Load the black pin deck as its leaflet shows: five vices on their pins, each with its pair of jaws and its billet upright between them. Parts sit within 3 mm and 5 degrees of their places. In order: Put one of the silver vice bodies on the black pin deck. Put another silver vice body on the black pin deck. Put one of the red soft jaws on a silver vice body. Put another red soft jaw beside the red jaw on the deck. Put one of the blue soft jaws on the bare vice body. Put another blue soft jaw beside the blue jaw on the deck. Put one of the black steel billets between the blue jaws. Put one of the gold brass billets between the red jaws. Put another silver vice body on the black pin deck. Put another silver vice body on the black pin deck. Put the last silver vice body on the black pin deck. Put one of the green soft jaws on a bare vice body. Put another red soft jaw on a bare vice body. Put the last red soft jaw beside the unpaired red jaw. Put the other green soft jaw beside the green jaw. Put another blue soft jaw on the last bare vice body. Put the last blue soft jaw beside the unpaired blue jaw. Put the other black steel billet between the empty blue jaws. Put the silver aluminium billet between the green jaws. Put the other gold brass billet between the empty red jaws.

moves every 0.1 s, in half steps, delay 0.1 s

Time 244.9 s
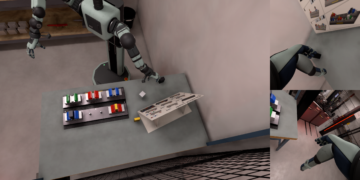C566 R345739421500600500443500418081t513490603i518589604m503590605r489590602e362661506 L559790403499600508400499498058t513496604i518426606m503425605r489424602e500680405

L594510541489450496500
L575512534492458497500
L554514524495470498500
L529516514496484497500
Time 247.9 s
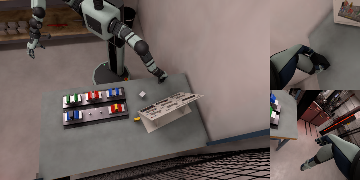C566 R345739421500600500443500418081t513490603i518589604m503590605r489590602e362661506 L580802411499600500409500460038t513485604i517435605m503434605r489440602e521693405

L473436486496514500500t504463486i500525493m501515496
L451432473496528500500t503468489i499521495m500513497
L429444457494540501500t502473492i499518496m500511497
L416458448492546502500t502478494i499515497m500509498
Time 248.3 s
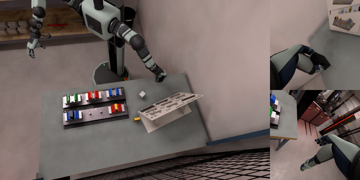C566 R345739421500600500443500418081t513490603i518589604m503590605r489590602e362661506 L572790407499600498404499473038t513485604i518435605m503434606r489441602e513684407

L412470448493548504500t501481496i499513498m500508498
L412474452494550505500t501484497i499512498
L410474453494552505500
L407474457494550505500t501482496
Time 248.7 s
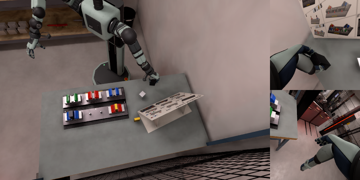C566 R345739421500600500443500418081t513490603i518589604m503590605r489590602e362661506 L554785395495600494401495509039t513486605i517435605m503434605r489441602e501674409

L404474459494550505500t502476494i500514497m500509498
L403472461495550507500t503471491i500518496m500511497e476468532
L404472465495550507500t503467489i500520495m501512497e481470534
L401474467495550507500t503467489e482472531
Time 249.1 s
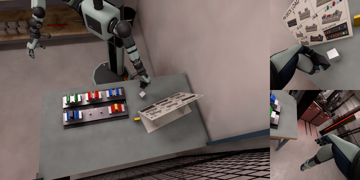C566 R345739421500600500443500418081t513490603i518589604m503590605r489590602e362661506 L533780386488599494411492545038t513486604i518435605m503435605r489441602e494667415

L403474470497548508500
L399472472497548508500t503470491m500512497
L398472475497550508500t503473492i499518496m500511497
L397474477499548507500t502476494i499516497
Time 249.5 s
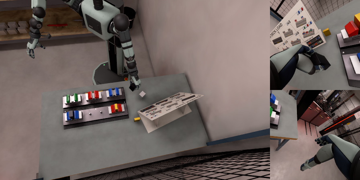C566 R345739421500600500443500418081t513490603i518589604m503590605r489590602e362661506 L512776379481598497433489573038t513485604i518435605m504434606r489441602e490662421

L398474479500548509500t502478495i499514498m500509498
L399474481500548509500t502480496i499513498
L405476484499544507500t502481496i499512498m500508498
L418482487501538506500t502482496
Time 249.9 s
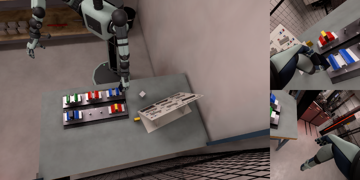C566 R345739421500600500443500418081t513490603i518589604m503590605r489590602e362661506 L491772374476597505463486592039t513486605i518435606m504434606r489441602e488659426

L436490492500530504500
L461500497502518504500t502477494i500515497m500509498
L482508500501508502500t502473492i500517496m500511497
Lt502471491i500519495
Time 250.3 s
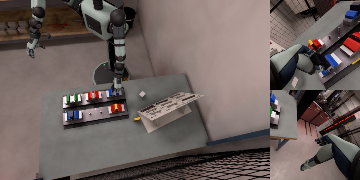C566 R345739421500600500443500418081t513490603i518589604m503590605r489590602e362661506 L479771372475596511481484597039t513486604i517435606m503434606r489441602e486659425

hold
hold
L500496504
Lt503475493i499516496
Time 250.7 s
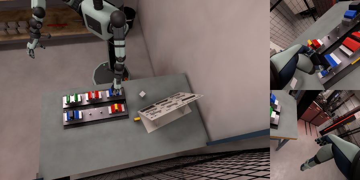C566 R345739421500600500443500418081t513490603i518589604m503590605r489590602e362661506 L478772372475596511481484597038t512485604i518435606m503434606r489441602e486660424

Lt502476494i499516497m500510498
Lt502478494i500515497
Lt502478495m501509498
Lt502479495i500514497
